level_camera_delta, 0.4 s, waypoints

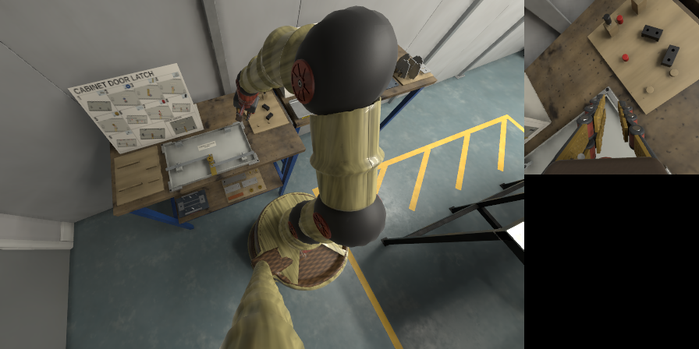R -87 655 585, -17 93 33, 94 25 -21, 21. Base. Camera 755, 0 92 40, 100 0 0

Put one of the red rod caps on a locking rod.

R531516583477454475500 B500500500
